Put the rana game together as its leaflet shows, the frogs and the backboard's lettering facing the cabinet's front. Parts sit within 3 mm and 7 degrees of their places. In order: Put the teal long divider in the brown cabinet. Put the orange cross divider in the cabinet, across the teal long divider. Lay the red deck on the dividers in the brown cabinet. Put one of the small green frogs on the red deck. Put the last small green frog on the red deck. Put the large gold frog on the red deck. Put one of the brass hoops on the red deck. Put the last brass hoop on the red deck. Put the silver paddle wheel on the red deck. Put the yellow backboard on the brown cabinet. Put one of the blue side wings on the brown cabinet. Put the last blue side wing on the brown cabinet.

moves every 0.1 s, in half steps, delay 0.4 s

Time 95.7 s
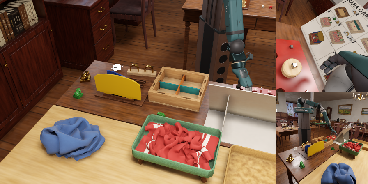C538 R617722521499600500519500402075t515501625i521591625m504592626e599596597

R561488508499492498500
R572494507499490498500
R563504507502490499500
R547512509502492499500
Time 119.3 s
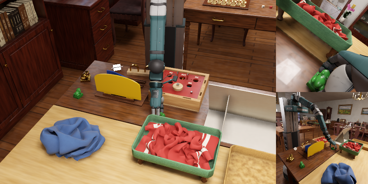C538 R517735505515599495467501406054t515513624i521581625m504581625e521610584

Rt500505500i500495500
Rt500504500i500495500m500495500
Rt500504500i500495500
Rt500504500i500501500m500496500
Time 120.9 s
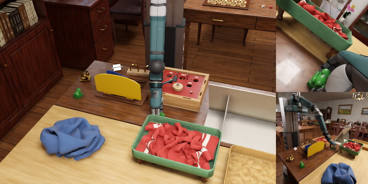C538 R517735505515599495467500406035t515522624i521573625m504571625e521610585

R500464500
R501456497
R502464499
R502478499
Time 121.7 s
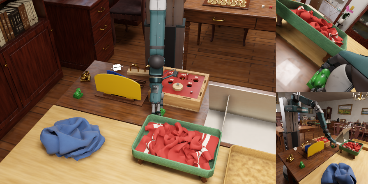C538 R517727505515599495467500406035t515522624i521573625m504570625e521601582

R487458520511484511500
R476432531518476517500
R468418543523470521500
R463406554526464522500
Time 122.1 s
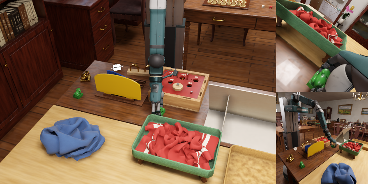C538 R517727505515599495468500405035t515522624i521573625m504570625e521600581

R460406561529460523500
R459408564530456520500
R458412567532454520500
R451426572534450519500
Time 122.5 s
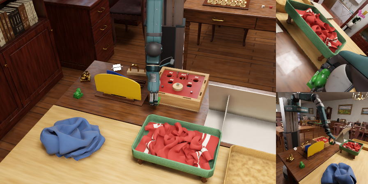C538 R511713513501600509485510402035t515522624i521573625m504570625e518583579

R445446576536444515500
R439474579538442513500
R436496578537442507500
R440510580536442503500
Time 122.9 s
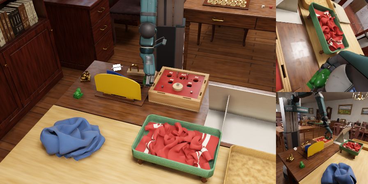C538 R502694527481595526512529405035t515522624i521573625m504570625e514561582

R442514582533442497500
R441516584532444494500
R439516585530444488500
R438516588528446484500
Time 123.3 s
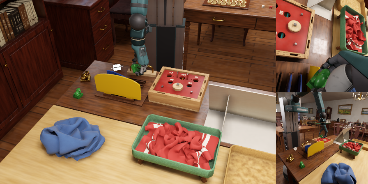C538 R490690544461584537544552427035t515522624i521573625m504570625e508553586

R440518587526448479500
R439516585524450475500
R441514582520452470500
R443512583517454467500
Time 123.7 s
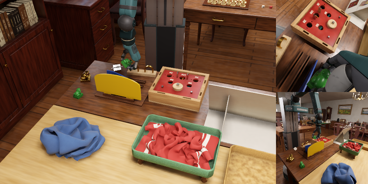C538 R477693561450579536570561462035t515522624i521573625m504570625e499556588

R445512583513458462500t504525493i499484496
R444514581509460459500
R442516575504464457500
R442518571500468457500
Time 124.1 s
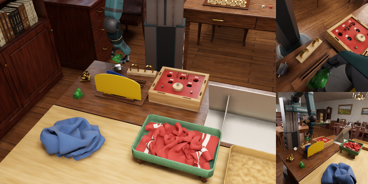C538 R464696579454583531587549499035t515522624i521573625m504570625e487560593

R446516565497474460500
R459512553495482467500
R472508537495488476500
R488504518497494488500t501526493
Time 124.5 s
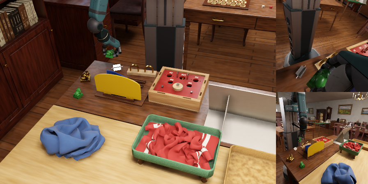C538 R453699595472593524594522526035t516522624i521573625m504570625e474567602

hold
hold
hold
hold
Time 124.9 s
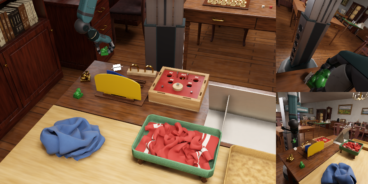C538 R445702606490598518593502537035t516522624i521573625m504570625e464576611

B501500503
B502500509
B505500520
B508500531
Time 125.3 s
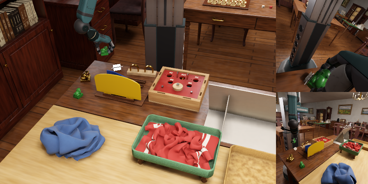C538 R445702605490598518593502537035t515522624i521573625m504570625e464576611

B511500541
R501500497500498500500 B513501550
B515501558
B517501565
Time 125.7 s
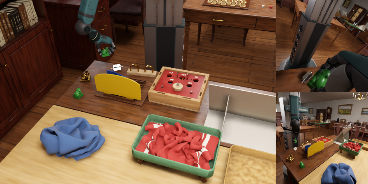C538 R448702601489598518591502541035t515522624i521573625m504570625e465576609

R502498499 B519501571
B520501577
R502500499 B521502582
B522502584
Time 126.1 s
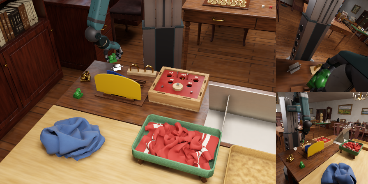C538 R460702583487598516584502554035t515522624i521573625m504570625e475576595

B523502584
B522502583
B521502582
R501498502 B521502579
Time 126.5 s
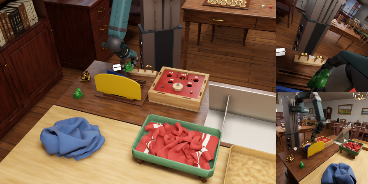C538 R483702561484598513569502572035t515522624i521573625m504570625e494576576

B520502574
B518501569
B516501562
B515501555
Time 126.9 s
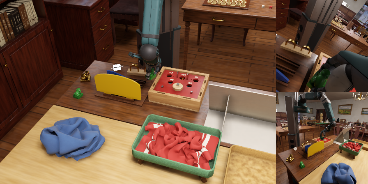C538 R512702543481598508550502586035t515522624i521573625m504570625e519576560

B512501547
B510501537
R496498500 B507501526
B504500516
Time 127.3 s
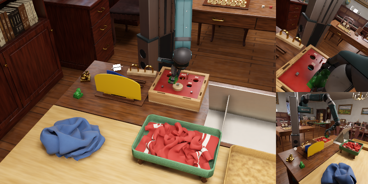C538 R538702534480598505533502594035t515522624i521573625m504570625e543576552

R496500500t501525493
R496500502500500500500
hold
hold
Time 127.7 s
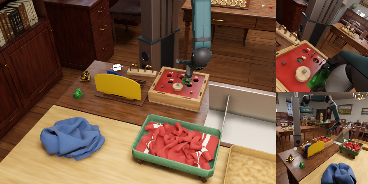C538 R552702531480598503524502597034t515522624i521573625m504570625e557576550

R512512502500498500500
R520526503500496500500
R528544504501494502500
R529552503499494503500
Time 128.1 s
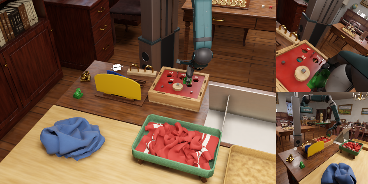C538 R552702532480598503523502597034t515522624i521573625m504570625e558576550

R520550503
R511540500
R502522499
hold
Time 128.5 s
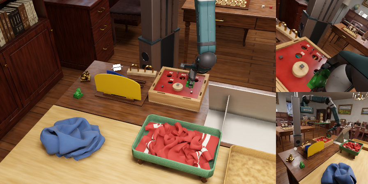C538 R556708532479598502520502598034t515522624i521573625m504570625e560581550

hold
hold
R498502501
R496506500502500499500
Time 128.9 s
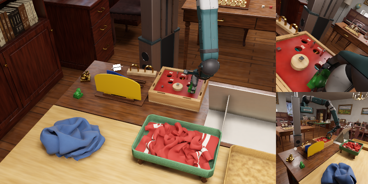C538 R558715532478598502519503598034t515522624i521573625m504570625e563590551

R496508500
R498508501
R500510500
R500512500
R500498500
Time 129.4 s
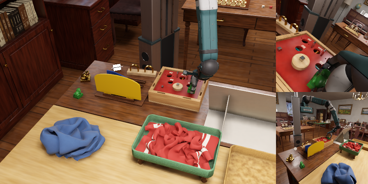C538 R558716532478598502519502598034t515522624i521573625m504570625e562591551

hold
hold
hold
hold
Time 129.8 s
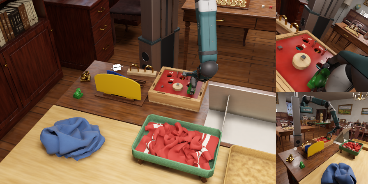C538 R557717532479598502519502598034t515522624i521572625m504570625e562593551

hold
R502492499
R502484499
hold
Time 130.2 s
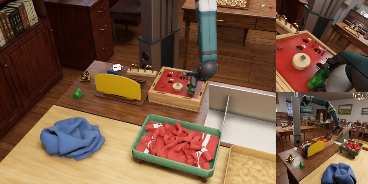C538 R557717532479598502519502598034t515522624i521572625m504570625e562592551

hold
R498500501503500501500
hold
hold
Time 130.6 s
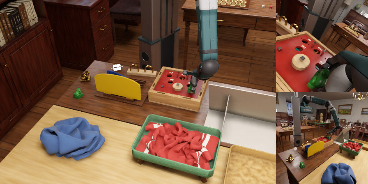C538 R558715532478598502519502598034t514522624i521572625m504570625e562591551

hold
R503502501503502503500
R504506500509504505500
R504508498
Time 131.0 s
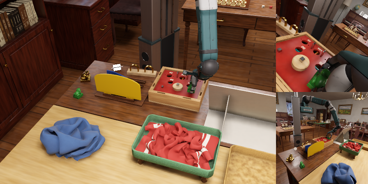C538 R557715532478598503519501598034t514522624i521572625m504570625e562591551

R500510500
R500508500
R501510502
R500510500t503525493m501490497
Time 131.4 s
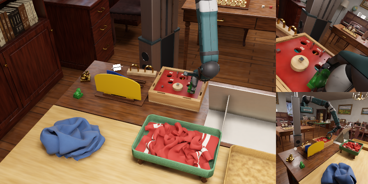C538 R558716532476597507521498598034t514522624i521572625m504570625e563594551

R500498500
hold
hold
R500500500
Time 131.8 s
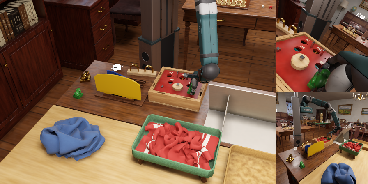C538 R558718532476597507521498598034t515522624i521572625m504570625e563597552

hold
hold
R501490502
R501484502
R500486500
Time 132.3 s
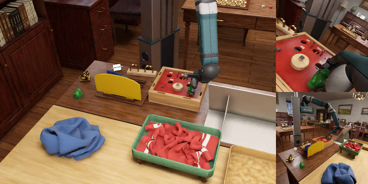C538 R558718532476597507521498598034t515522624i521572625m504570625e563597552

hold
R500498500
hold
hold
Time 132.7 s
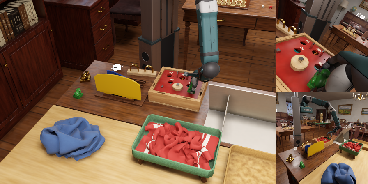C538 R558716532476597507521498598035t515522624i521572625m504571625e563595551

R499502498503500501500
R499506498504500500500
R499512498
R500512500
R500512500
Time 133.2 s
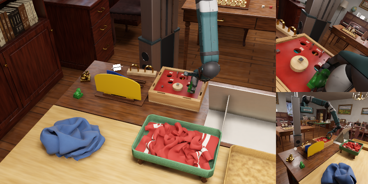C538 R558715532476597507521498598035t515522624i521572625m504571625e563594551

R499512503
R498512501
R500510500
R500508500t504525493
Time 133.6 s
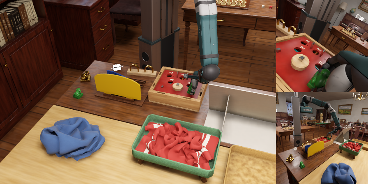C538 R558718532476597509521496598034t515522624i521572625m504570625e563598552

R500496500
R500494500
hold
hold
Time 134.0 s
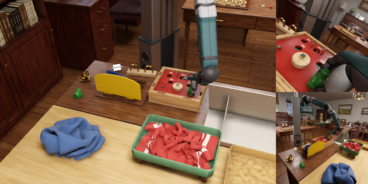C538 R558720532476597509521496598034t515522624i521572625m504570625e562601553

hold
hold
R499500503t502516496i500491498m500494498
Rt500503500i500498500m500499500
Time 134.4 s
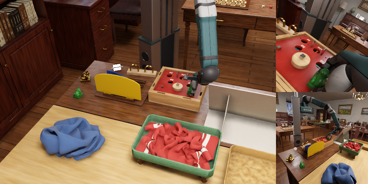C538 R558719532476597509521496598034t516522624i521572625m504570625e562601553

Rt500498500i500502500m500502500
R500498500t500497500i500504500m500504500
R502494499t501493500i500508500m500509500
R501488497t500493500i500508500m500508500
R499476498t500496500i500503500m500505500
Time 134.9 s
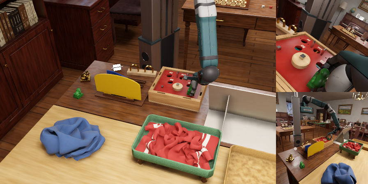C538 R558719532476597509521496598036t515521624i521573625m504570625e562600553

R497462499
R500448500
R502442499
R502448499
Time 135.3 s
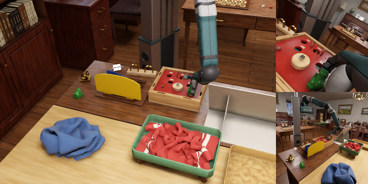C538 R558718532476597509521496598050t516514625i521580625m504579625e562599552

R500462500
R498478501
hold
hold
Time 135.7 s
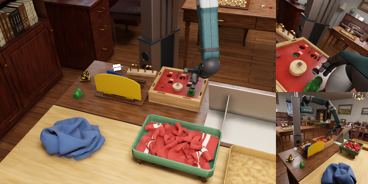C538 R558709532476597509521496598052t515513624i521580625m504580625e563588550

hold
R497500497498512512500t500505500i500498500m500499500
R491498495494526522500t501516498i500491499m500495499
R485496489490542534500t500506500i500497500m500498500
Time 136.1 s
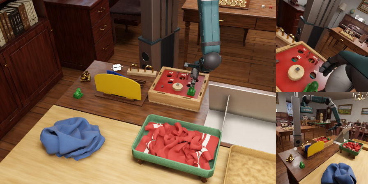C538 R558703532476597509521496598052t515513624i521580625m504580625e563583550

R482492483487554542500t501516497i500489499m500494499
R482492482486562546500t499494501i500502501m500499501
R480492482486566546500
R477494481486570546500t499490501
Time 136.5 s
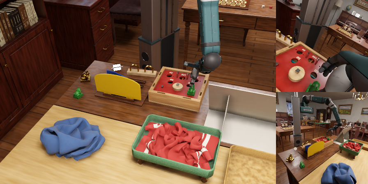C538 R557703532470595510530499596044t516519624i521577625m504578625e562583550

R475496482486572546500
R475498480488574546500
R473500476490576545500
R471500475489578543500
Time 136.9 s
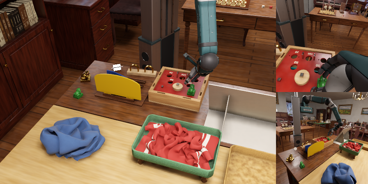C538 R552701528448583520563522575039t515522624i521575626m504576625e560584550

R469502476489578541500
R469500476491580541500
R467500477492582540500
R468500479492582540500
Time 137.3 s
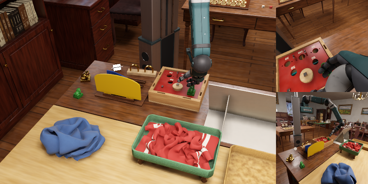C538 R547700525439566544580551532044t515518624i521576626m504576626e555588550

R466498479492582538500
R466498479493582537500
R465498482495584535500
R465498482495584535500
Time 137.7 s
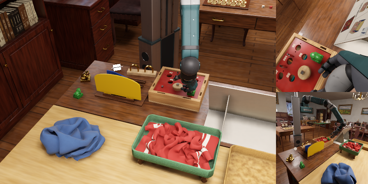C538 R540700521455553572565574486044t515517624i521576626m504576626e548592551

R465496482494584533500
R465498484496586532500
R466498486498586531500
R466498486497584529500
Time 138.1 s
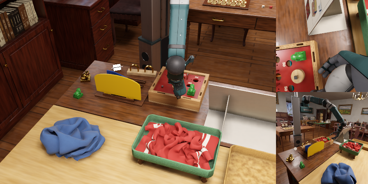C538 R534699518490549587525585454044t515517624i521576626m504576626e540592552

R467498488496584528500
R469496487496584528500
R469494489495584526500
R471494488497584525500
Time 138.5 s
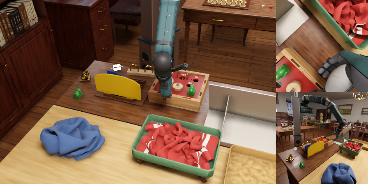C538 R528699514530554579474584453044t515517624i521576626m504576626e533587553

R472496490496582523500
R475498491496582521500
R475496493496582521500
R477494492497582519500
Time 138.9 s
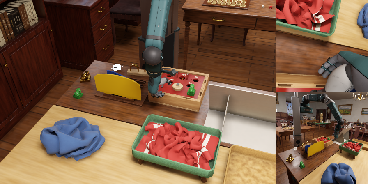C538 R522699510559564550437574478044t515517624i521576626m504576626e528580554

R478494489496580517500
R478496489495580515500
R481496490495580515500
R480496489494580513500
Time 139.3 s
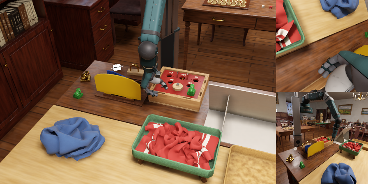C538 R517698507566575510425563519044t515517624i521576626m504576626e525573555

R480496489494580511500
R478498487494578511500
R479498485493578509500
R481500486492574507500
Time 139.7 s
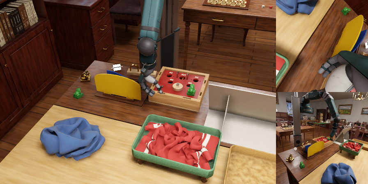C538 R511698504551582473440556557044t515517624i521576626m504576626e524569556

R484502487491568506500
R487500490493554505500
R491498493496540502500
R494498496498522501500
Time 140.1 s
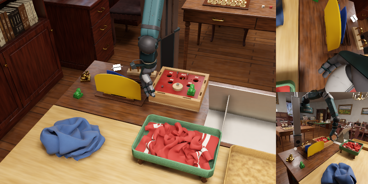C538 R506697500521583448475556579044t515517624i521576626m504576626e524567556

hold
R500500500
hold
hold
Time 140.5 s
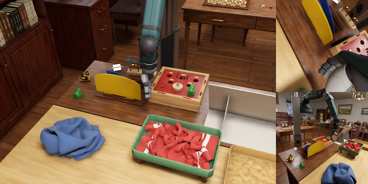C538 R502697498496580441506560580044t515517624i521576626m504576626e525568556

B501500495
B504500486
B507500474
B510500464
B513499454
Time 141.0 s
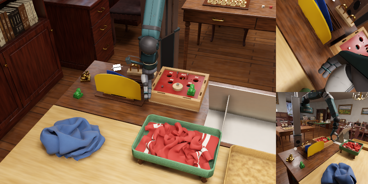C538 R501697497494580440509560580044t515517624i521576626m504576626e525568556

R498500501 B516499445
B518499438
R498500501 B519499432
B521499425
